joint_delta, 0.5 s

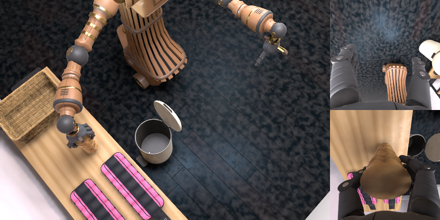R joints 28 70 47 57 -98 -130, 402 -811 896, 0 0 -100, 0 100 0, 71, tips 0 -43 145, 23 39 147, 0 45 147, -23 36 147. L joints 48 0 54 0 -102 90, 699 236 789, 0 0 -100, 0 -100 0, 126, tips 0 76 145, 23 -74 147, 0 -74 147, -23 -74 147. Torso joints 686. Camera 1009 -749 2325, -29 21 -93, 69 72 -4

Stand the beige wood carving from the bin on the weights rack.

R487508509514502507485t500531493i500481497m500482498r500482497 L500501501501499499500
